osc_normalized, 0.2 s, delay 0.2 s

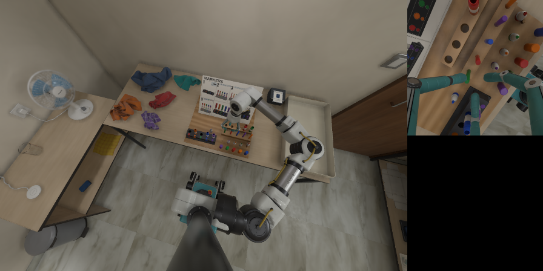R 532 -40 153, 0 0 -100, -100 -3 0, 33, tips 0 -23 199, 20 11 199, -20 11 199. Base. Camera 115 11 998, 34 11 -93, 29 -96 0

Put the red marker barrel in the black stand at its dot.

[0.154, -0.237, -0.021, 0.000, 0.000, 0.000, 0.62, 0.000, 0.000, 0.000, 0.000, 0.000, 0.000, 0.000, 0.000, 0.000, 0.000, 0.000, 0.000]
